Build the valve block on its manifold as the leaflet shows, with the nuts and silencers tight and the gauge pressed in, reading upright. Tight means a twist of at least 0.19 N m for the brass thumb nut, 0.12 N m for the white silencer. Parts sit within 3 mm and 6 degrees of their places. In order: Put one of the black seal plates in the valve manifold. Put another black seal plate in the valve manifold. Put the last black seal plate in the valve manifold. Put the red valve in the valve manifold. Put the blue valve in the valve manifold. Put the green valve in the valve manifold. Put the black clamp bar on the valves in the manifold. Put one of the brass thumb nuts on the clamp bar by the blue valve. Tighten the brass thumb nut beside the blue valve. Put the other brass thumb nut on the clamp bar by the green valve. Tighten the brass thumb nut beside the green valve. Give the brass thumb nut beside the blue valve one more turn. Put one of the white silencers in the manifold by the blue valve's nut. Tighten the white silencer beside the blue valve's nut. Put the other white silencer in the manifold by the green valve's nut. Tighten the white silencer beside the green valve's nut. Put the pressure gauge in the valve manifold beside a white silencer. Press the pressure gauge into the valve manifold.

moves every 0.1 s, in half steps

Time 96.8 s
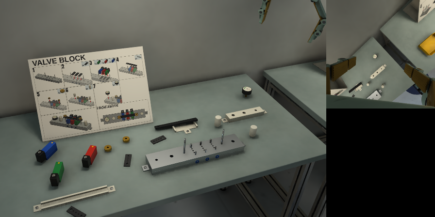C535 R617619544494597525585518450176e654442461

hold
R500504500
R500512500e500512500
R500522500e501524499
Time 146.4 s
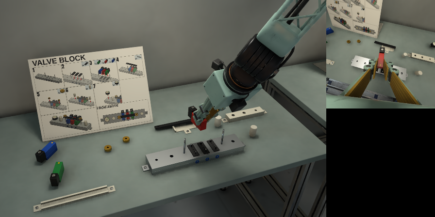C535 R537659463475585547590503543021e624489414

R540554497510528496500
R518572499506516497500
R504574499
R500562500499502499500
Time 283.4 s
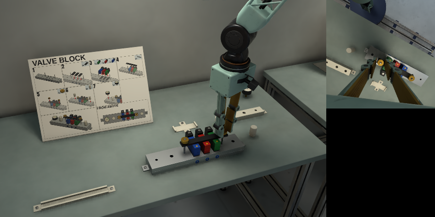C535 R556677473499600500428499431033e617496440

R500500500500422500500
R500500500500422500500
R500500500500422500500
R500500500500422500500
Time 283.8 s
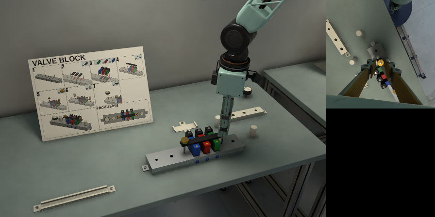C535 R556677473499600499480499402033e617496441

R500500500500422500500
R500500500501422499500
R500500500501422499500
R500500500500422500500
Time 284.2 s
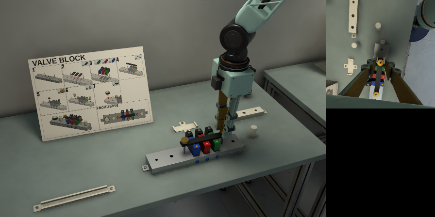C535 R556677473500600500532500405033e616496440

R501500501500422500500
R500500500500422500500
R500500500500420500500
R500500500500420500500
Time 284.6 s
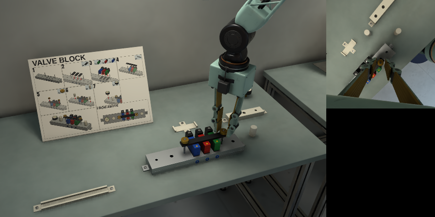C535 R556677473500600500585500447033e616496441

R500500500500422500500
R500500500500422500500
R500500500500422500500
R500500500500422500500
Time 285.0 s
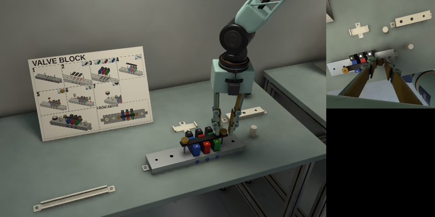C535 R556677473500600500600500505033e616497441

R500500500500422500500
R500500500500422500500
R500500500500432500500
R500500500500462500500
